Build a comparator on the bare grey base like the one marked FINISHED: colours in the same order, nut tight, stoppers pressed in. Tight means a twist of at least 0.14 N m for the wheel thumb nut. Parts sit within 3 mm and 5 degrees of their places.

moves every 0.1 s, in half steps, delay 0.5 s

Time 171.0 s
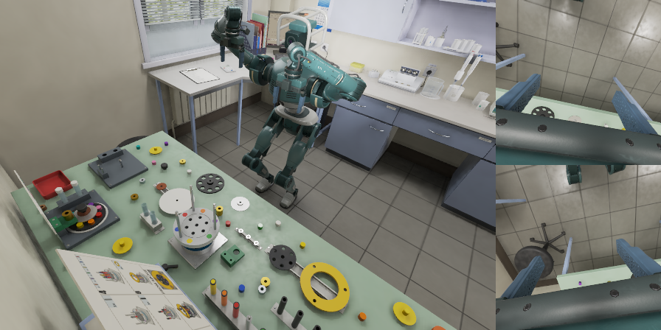C540 R487601566500600500577500436110e467581629 L550617489501600501577500436110e616596496

hold
R500496500 L500496500
R500486500e500486500 L500486500e500486500
R500472500e500470500 L500472500e500470500
R500458500e500460500 L500458500e500460500
R500450500e502456497 L500450500e497456501
R500452500e504456498 L500452500e497456501
R500458500e502458501 L500458500e499458502
R500462500e500460500 L500462500e500460500
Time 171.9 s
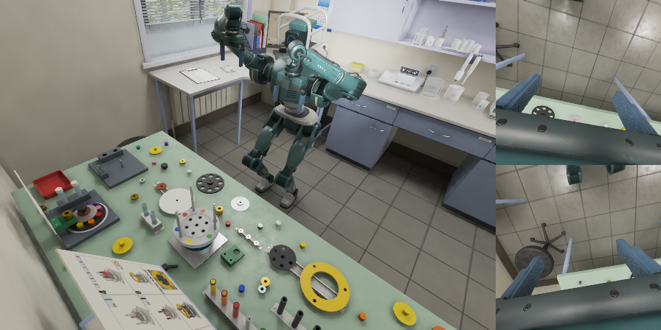C540 R487598566500600500577500436110e467580629 L550614489501600501577500436110e616594496

R500462500e498462499 L500462500e500460500
R500462500e498462499 L500462500e500462500
R500460500e500460500 L500460500e500462500
R500460500e500460500 L500460500e500460500
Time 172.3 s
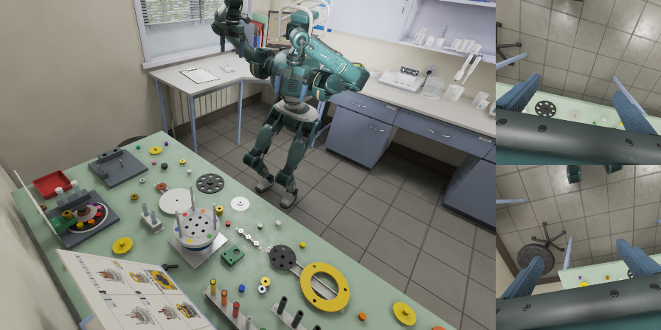C540 R487588566500600500577500436110e468570629 L550604489501600501577500436110e616585496

R500460500e500460500 L500460500e500458500
R500462500e500460500 L500462500e500460500
R500468500e499462502 L500466500e501464498
R500476500e495468504 L500476500e505470496
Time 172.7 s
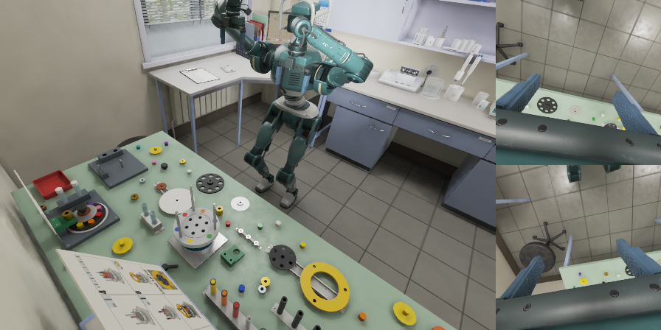C540 R487579566500600500577500436110e468561628 L550595489501600501577500436110e616576497

hold
hold
hold
hold
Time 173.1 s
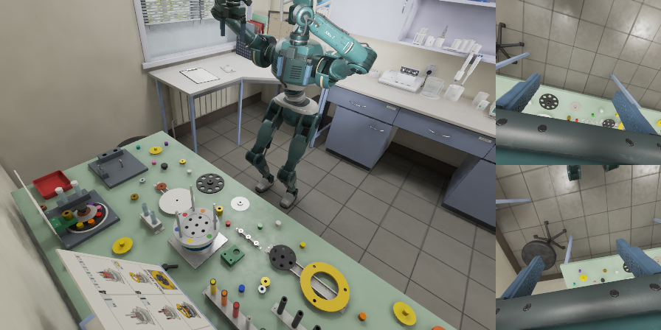C540 R487570566500600500577500436110e468552628 L550586489501600501577500436110e616567497

hold
hold
B504500499
B511501497
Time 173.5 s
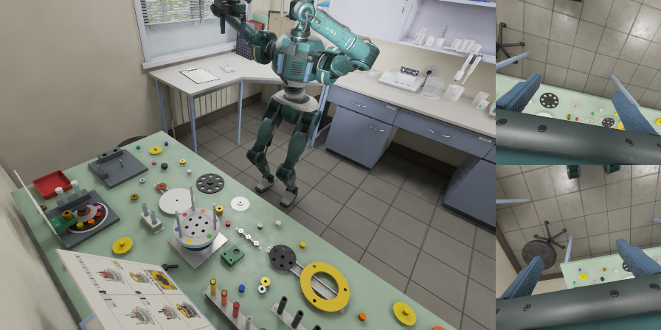C540 R487568566500600500577500436110e467548629 L550585489501600501577500436110e616563496

B520501496
B528502494
B535502492
B541503491
B547503489
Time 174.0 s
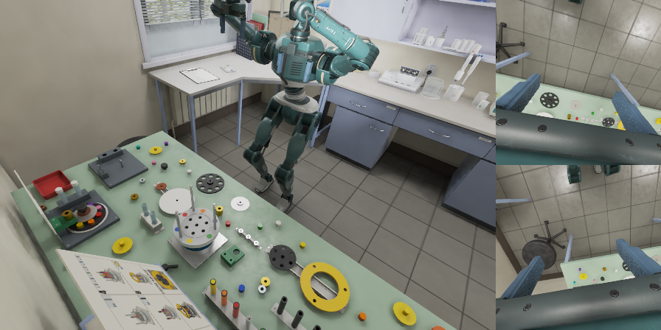C540 R487568566500600500577500436110e467548629 L550584489500600500577500436110e616563496

B553503488
B558503487
B562503486
B565504485
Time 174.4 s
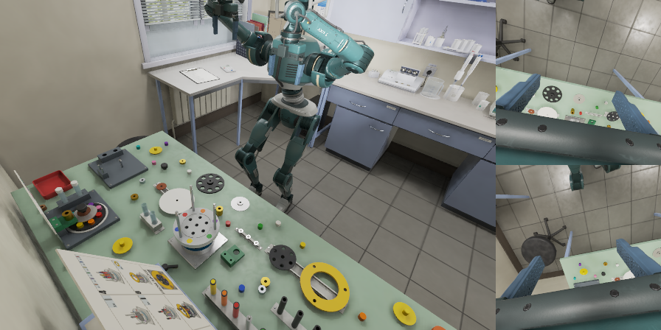C540 R479568558500600500576500435110e460548621 L541584480500600500576500434110e607563485

B567504485
B569504484
B569503484
B569504484
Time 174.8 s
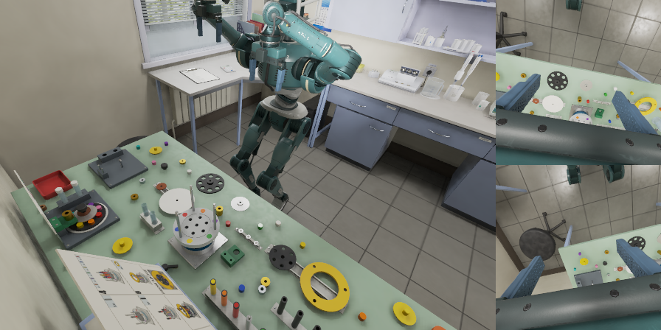C540 R461568541500600500573500432110e447548607 L519584460501600500573500431110e588563466

B567504485
B564504486
B562503486
B558503487
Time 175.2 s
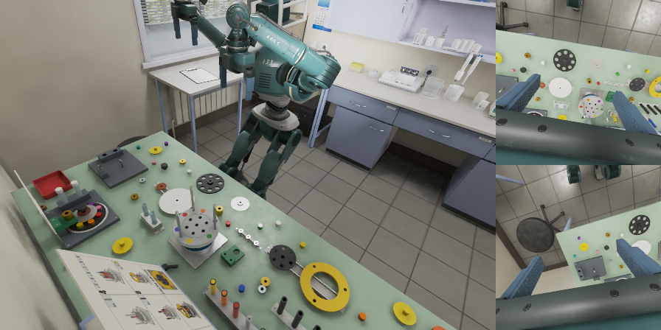C540 R439568522500600500570500428110e429548589 L494584439501600500569500428110e564563442

B552503488
B547503489
B540502491
B534502492
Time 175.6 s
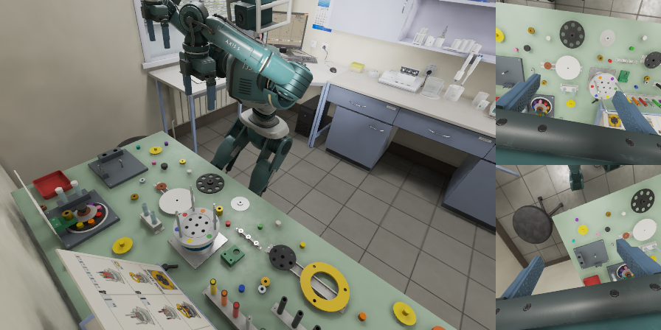C540 R417568505500600500566500425110e410548572 L468584419501600500566500425110e537563419

B527502494
B519501496
B511501498
hold
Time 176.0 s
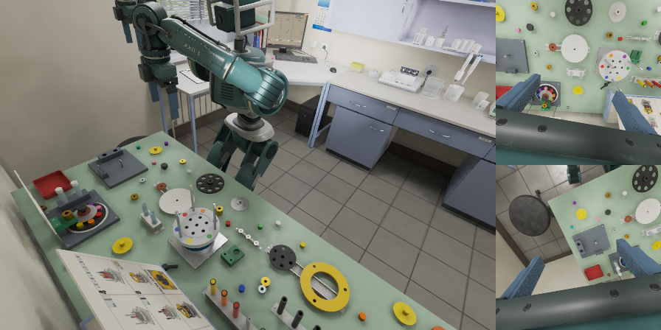C540 R400568493500600500564500423110e394548560 L447584405501600501563500422110e516563401

hold
hold
hold
hold
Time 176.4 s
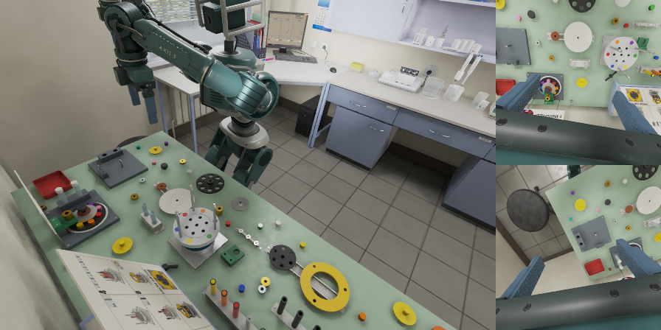C540 R391568487500600500562500422110e386548553 L437585399501600501562500421110e504563393

hold
hold
R503506495500512500500e508492503 L504514501499508502500e511500498
R508514488500526500500e517480507 L507532500499516502500e525500495
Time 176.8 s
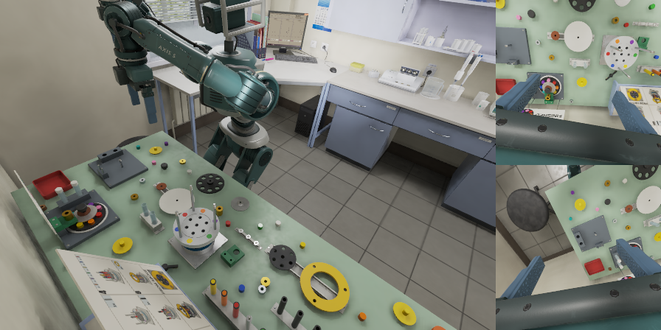C540 R392568487500600500562500422110e385548553 L438584399501600500562500421110e504563392

R513522480500544500500e524470506 L514554500500528500500e536504493
R516532472500560500500e524472499 L519576503500540500500e538520486
R519540467498572499500e518482490 L524594504500548500500e538542479
R521546464498582499500e515484484 L525606502500554500500e538552479
R521546464500584500500e516484479 L525608502500554500500e536552481
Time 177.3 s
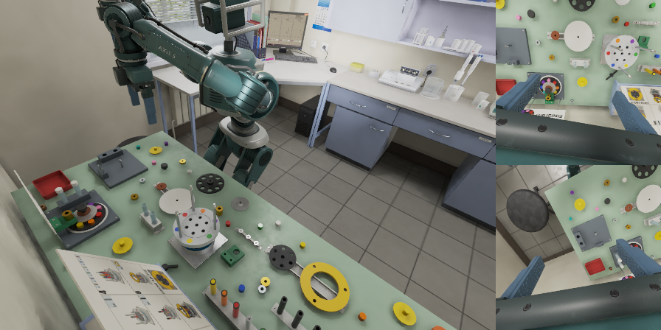C540 R391569486500600500559500419110e386548553 L438586399500600500560500420110e505563392

R522546462500586500500 L526610505500554500500e534552484
R522548462500586500500e510492471 L526610505500554500500e532550488
R522550462500586500500e511492469 L526610505500554500500e528554490
R521552464498586499500e519486467 L527610503500552500500
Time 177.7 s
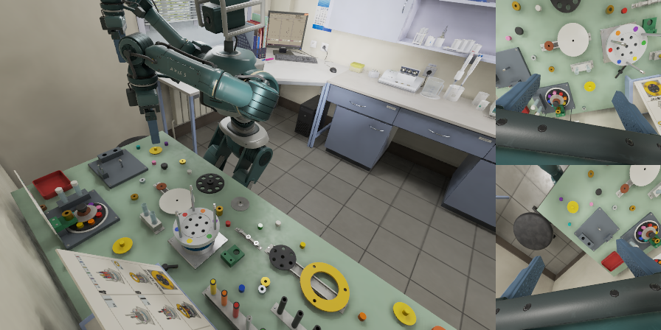C540 R395576481500600500520500402110e391542552 L442602400500600500535500406110e513568389

R522550462498586499500e525484466 L527610503498550499500
R524550463500584500500e528484461 L527612503498544499500
R521552464500584500500e530486458 L526616505500536500500
R522554462500586500500 L524610504500522500500
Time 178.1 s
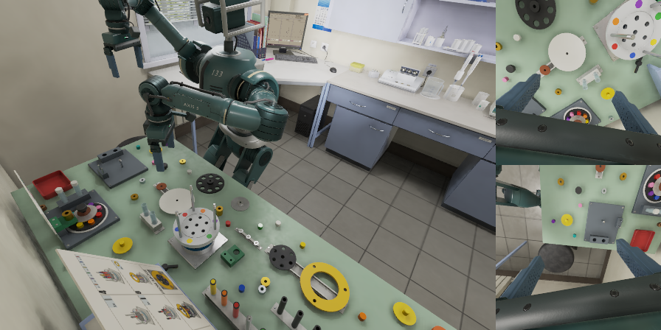C540 R400586472500600500456500410110e394539546 L447626400500600500493500400110e520579385

R522554462500586500500e518500454 L522594503500508500500
R521554464497584501500e516504453 L518568502
R521556464497586501500e523504450 L511546502
R522558462500586500500e525506447 L504522501
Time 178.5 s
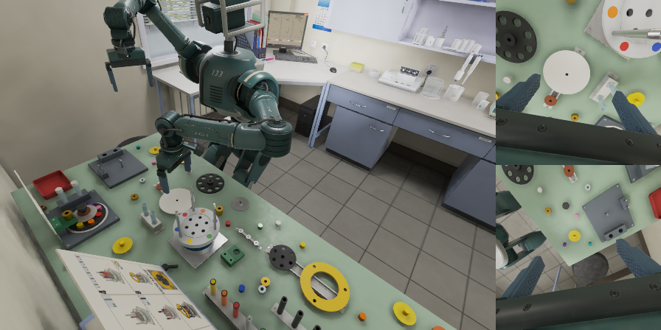C540 R405598464500600500410500456110e399536538 L453651401500600500457500410110e525590384

R522558462500584500500e516516446
R522558462500586500500e520516448
R521558464498586499500e522518448
R522558462498584499500e506530451
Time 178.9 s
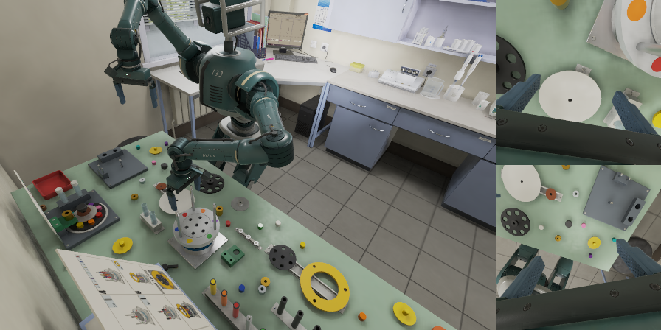C540 R410610455500600500402500520110e404535528 L458672402500600500448500415110e528597384

R521560464500584500500e489544452
R521562464500586500500e483552453
R524562463500584500500e485556454
R525566462500584500500e487562453
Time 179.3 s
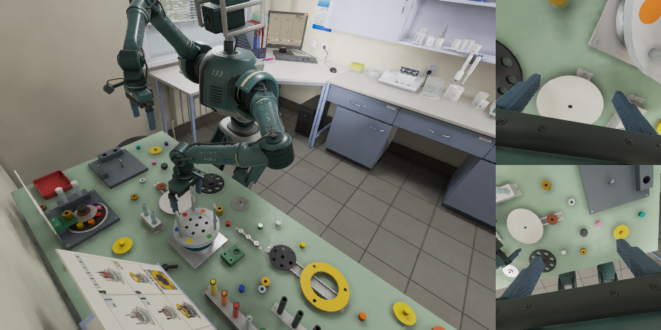C540 R415623447500600501435500576110e409538515 L458675402500600500448500414110e528598384

R526572457498578499500e489572452
R529586452499552502500e490594446
R533598445500526500500e494616443
R533598445498510499500e502620449
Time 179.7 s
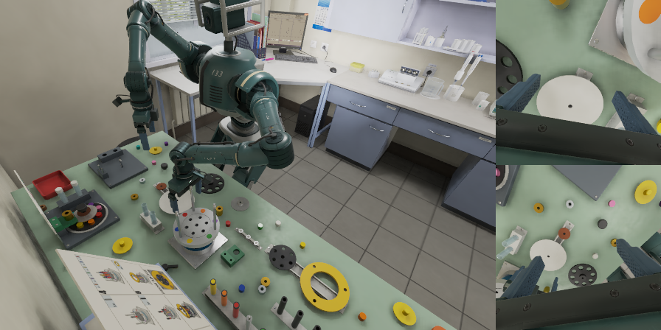C540 R420637439500600500496500600110e408547504 L458674402500600500448500414110e528598384

R529586452e512612460
R522564467e512590474
R513542477e512556486
R505520489e505524496
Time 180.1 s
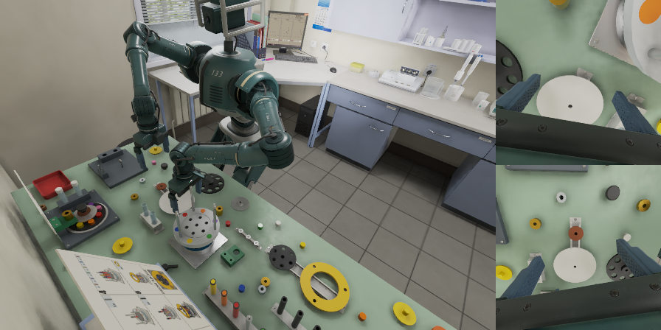C540 R425653429500600500548500588110e406564493 L458674402500600500448500414110e528598384

hold
hold
hold
R502516497e501520498 L499518504
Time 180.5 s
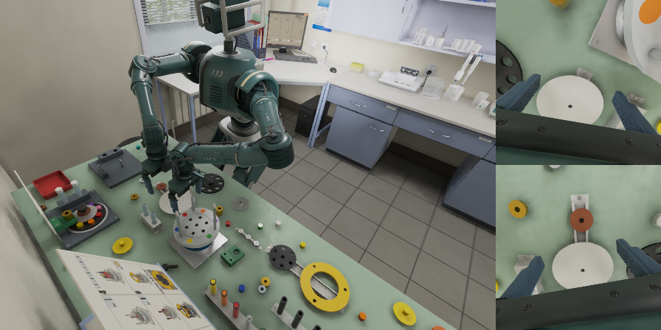C540 R432672419500600501552499585110e408588484 L458675402500600500448500414110e528598384

R503534495e503540495 L498534506
R502542497 L499542504
R500538500 L499538502
R502522501 L500522500
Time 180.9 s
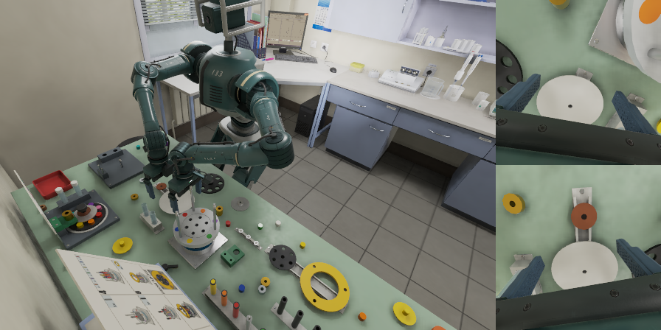C540 R432675417500600500552500586110e408591483 L458674402500600500448500414110e528598384

hold
hold
R500498500500502500464 L500500500500502500464
hold
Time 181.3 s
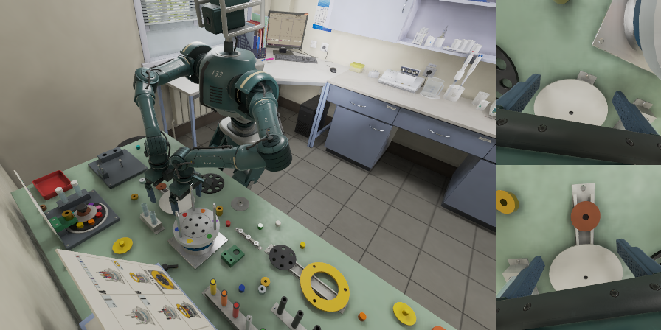C540 R433681417500600500552500586110e409598482 L458681403500600500448500414110e526601384

L500500500500500500500
hold
hold
R504500498
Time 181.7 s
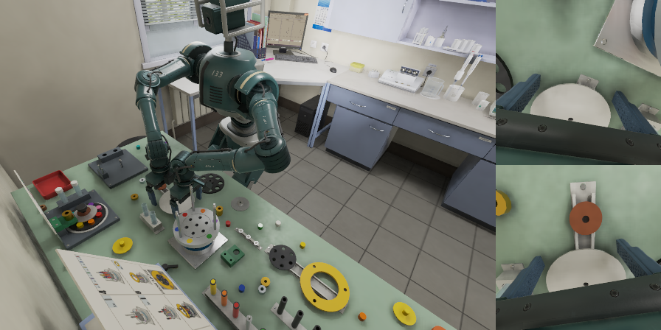C540 R433684417500600500552500586110e410599482 L458684403500600500448500414110e525602384

hold
hold
L494498506501502503496
hold
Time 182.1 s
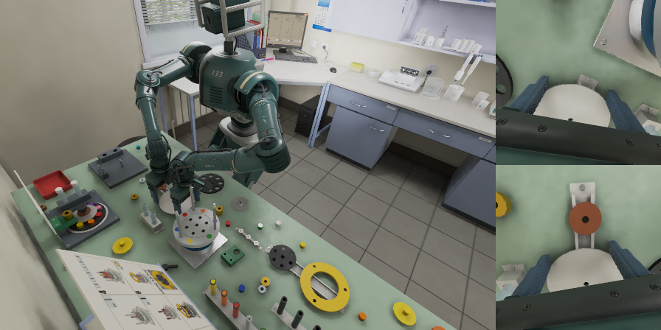C540 R432683417500600500552500585085e409599482 L458684403500600500448500414084e525602384

hold
hold
L491498506
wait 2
R513492494 L487490508
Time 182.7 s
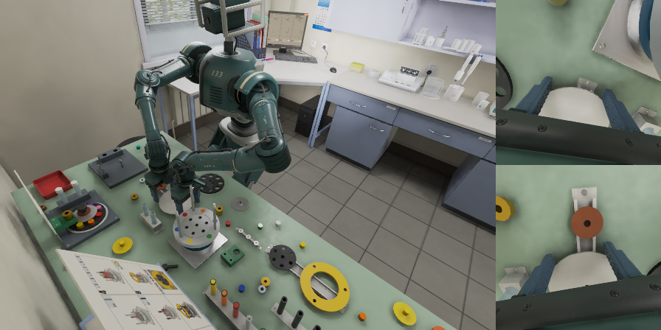C540 R431683417499600501553500585076e409599482 L459684402501600499449500414077e526602384

R514480493 L483478511
R511456498 L478456515
R502436504498500496500 L470436521
R487426513 L451424530e469472496
R473428523497502493500 L436426539504504505500e448470495
R459452533497504493500 L422448547504506505500
R448478540497504493500 L412474554
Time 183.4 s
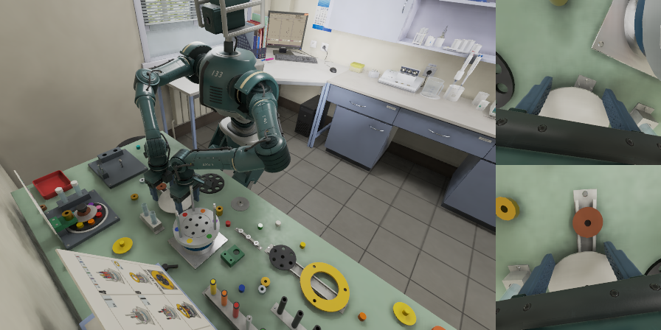C540 R431681417498600501552500585076e409598482 L458681402502600499449500414077e525601384

R437492545497504493500 L400488561504506508500
R429498549497504493500 L391494567504506508500
R426502554497504493500 L387498570503506507500e386500528
R426502554497504493500 L387498570502506508500e389500537
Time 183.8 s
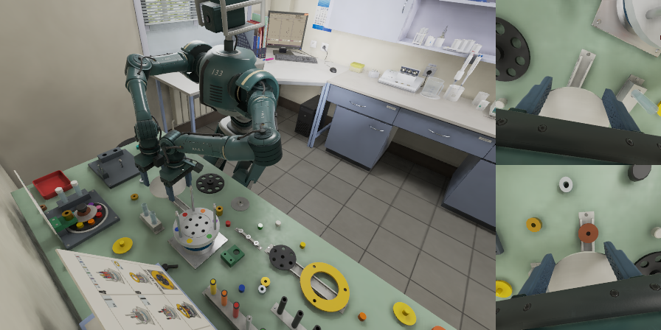C540 R423666423497600501554501584076e402587488 L450666407503600498447500415077e519596383

R427500553498504496500 L388496568503506509500e398504546
R425500552499504494500 L387496570503506509500e403506553
R425502552 L387498570e407508561
R427506550 L392500570e413510567
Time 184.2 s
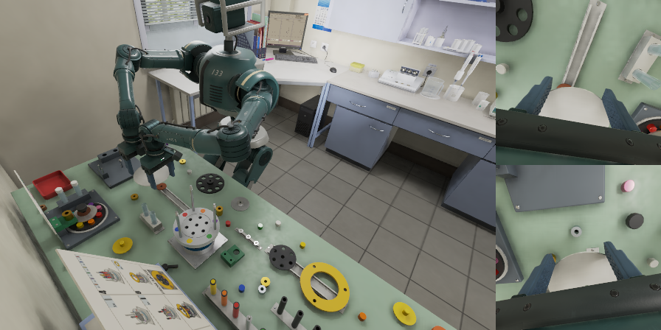C540 R404664435498600501556500583076e389582500 L431665419504600499445501417077e498596386

R434512545 L400506566501502510500
R446516539 L409510558
R465516525499498494500 L430510545
R485514512 L452508533
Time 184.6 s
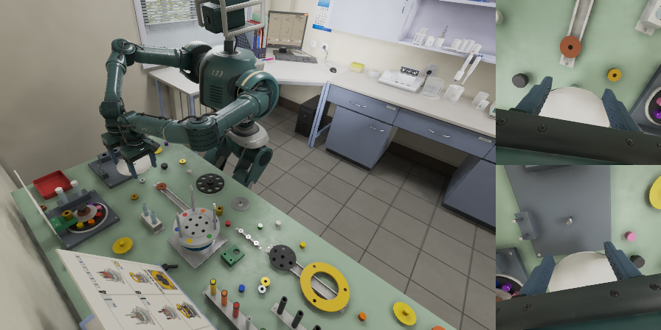C540 R384665449497600501560501580076e379581515 L410665431504600499442502419077e475596396

R503508502 L469502522
hold
hold
hold
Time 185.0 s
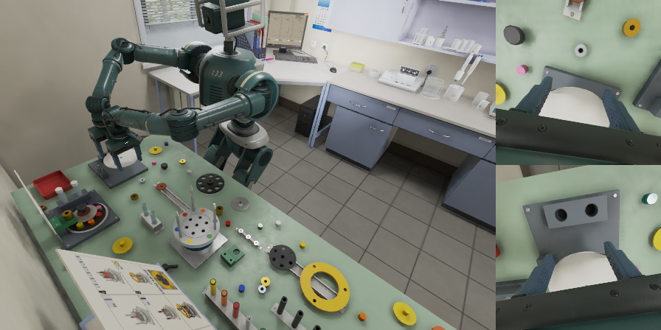C540 R366667460497600500560501580076e373584528 L393668442504600499441502419077e459600410

R523504491 L488498511
R525508490 L492502512
R525510490 L491504511
R523510491 L488506511
R520512492 L485506512
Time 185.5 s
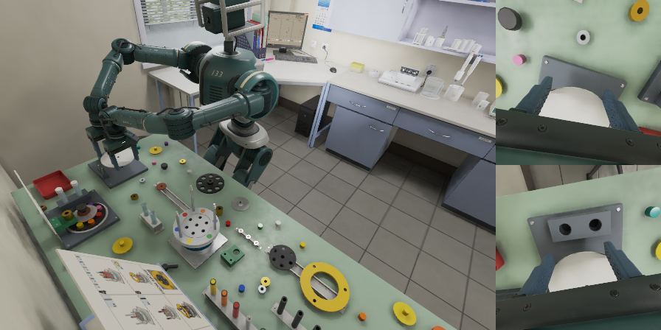C540 R363669462497600500560502580076e372585531 L389670445504600499441501419077e455602415

R520510492 L485504512
R520506492 L485500512
hold
hold
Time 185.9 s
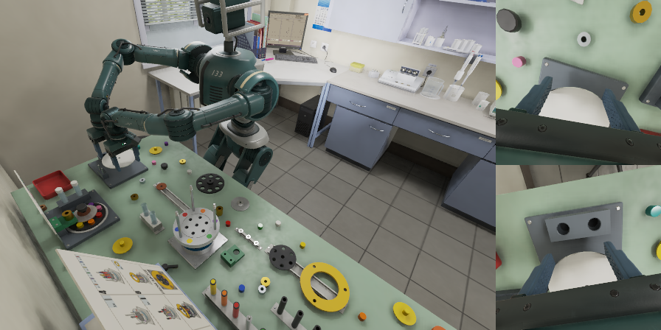C540 R364670462497600501560502580076e372585530 L390671444503600499441501419077e456602415

R520506492 L485500512
R520510492 L485506512
R520512492 L485508512
R520512492 L485506512
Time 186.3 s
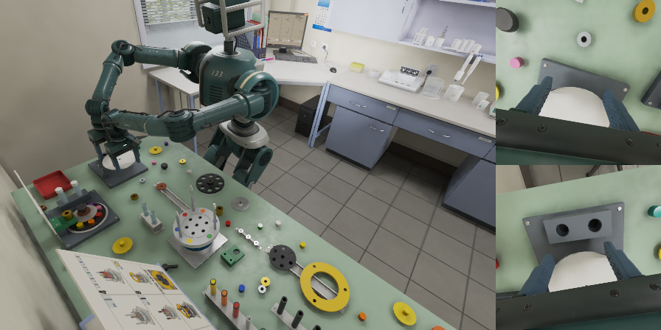C540 R364672462497600500560502580076e372586530 L390673444503600499441501419077e455603415

hold
hold
R519506489 L485500512
R518504488 L485498509
R521504490 L486498510
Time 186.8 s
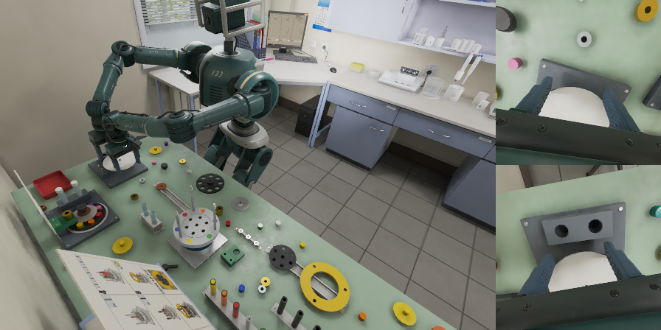C540 R364673462497600501560501580076e372587530 L390674444503600499441501419077e455604415

R524504492 L490498512
R522504493 L486498515
R517502492
R518500490 L485494512
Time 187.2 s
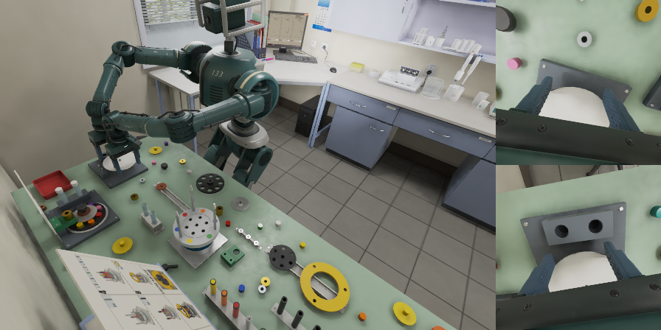C540 R364673462497600501560501580076e372587529 L390674444503600499441501419077e455604415

R519500489 L486494510
R522500493 L487494513
L487496516
R522502493 L486498515
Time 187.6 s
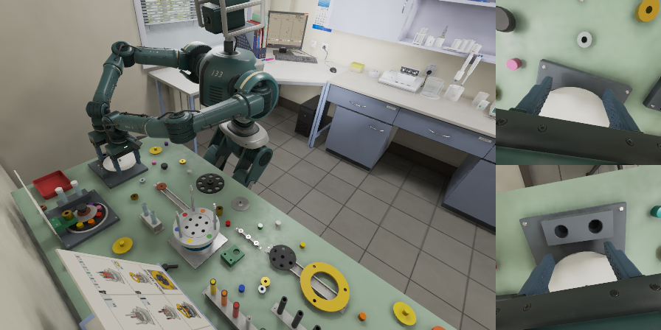C540 R364674462497600501560501580076e372587529 L390675444503600499441501419077e456605415

R520504492 L485500512
hold
R520504492
R520502492
hold
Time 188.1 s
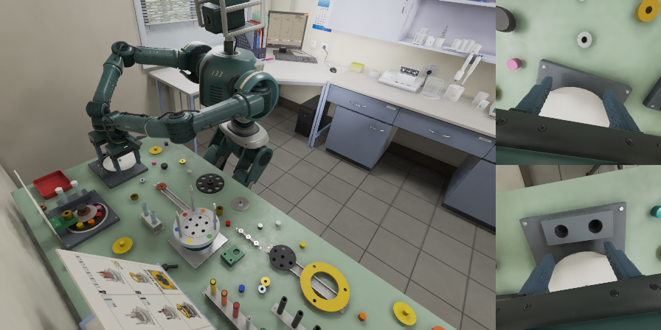C540 R364674462497600501560502580076e372587530 L390675444503600499441501419077e456605415

R520502492
R521510490 L486504510
R521518490 L488512511e498500503
R521522490 L486516510
R520522492 L486516510
R519520493 L488516511
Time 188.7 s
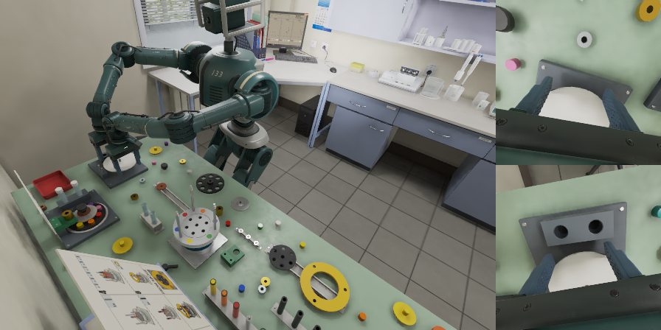C540 R364674462497600501560501580076e372588529 L390675444503600499441501419077e455605415

R517518492 L489514510
R516512494 L491508506
R513508494 L491504506
hold
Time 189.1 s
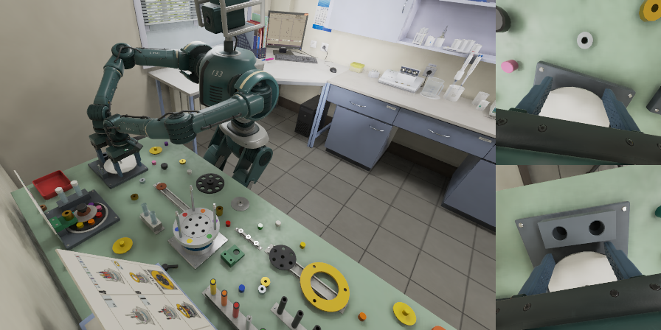C540 R364677462497600501560501580076e372589529 L390678444503600499441501419077e455606415

R513504494
hold
hold
R513502494499498494522 L491504506499502504521
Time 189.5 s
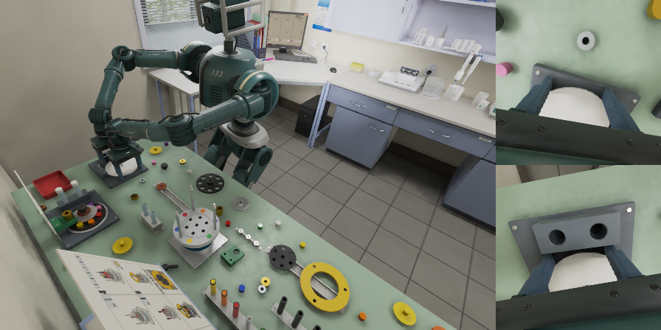C540 R364681462497600501560501580076e372591528 L390682444502600500441501419077e456608416

hold
hold
L498504503499500504500
R502500501500498500500
hold
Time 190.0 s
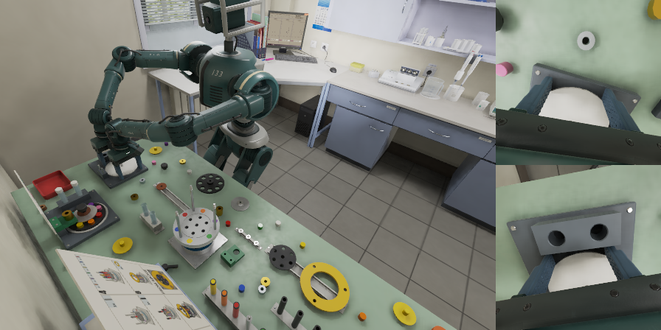C540 R364681462498600500560501580076e372592528 L390682444502600500441501419077e456608415

L502504504
R500494500 L502498504
R502484501500500500460 L503490502500500500460
R510462499500498500460 L511468490500500500460
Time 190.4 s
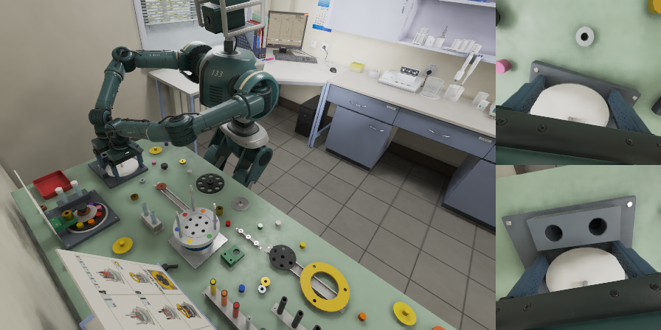C540 R366681461500600500560500580098e372592528 L389682445500600500441500420097e456608416

R522440495500494500460 L524450478500498500460
R544430488500488500463 L552444457500498500460
R568438485500482500500 L577444441500500500460e571458425
R592462479501476498500 L592442433500500500463e587454423
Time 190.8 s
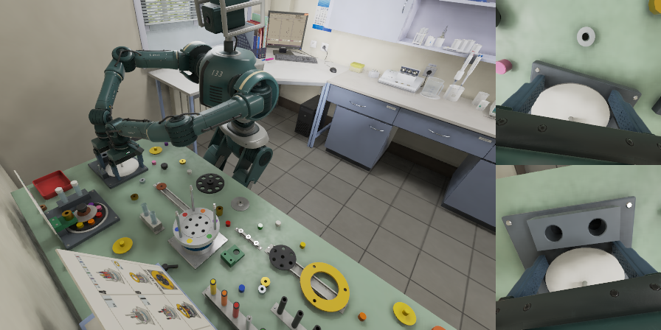C540 R366681461500600500559500581098e372592528 L390681445500600500440500420098e456608415

R612486475501472498500e509488479 L599440433501500498500e598458430
R622504475500470500500e522490448 L600440434e605462438
R625510474500470500500 L604440437
R625510474501468498500 L608440442
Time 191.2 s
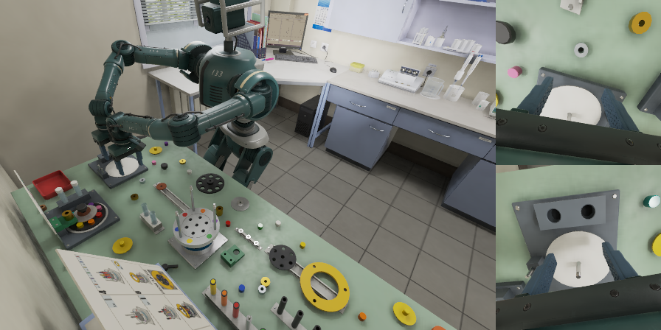C540 R371670460500600500555500583065e372585529 L396672440500600500441500419070e462602407

R625510474501468498500 L607440446
R623512473500468500500 L608440449
R626512472500468500500 L611438448e625480491
R625510474500470500500 L611440451e625484503
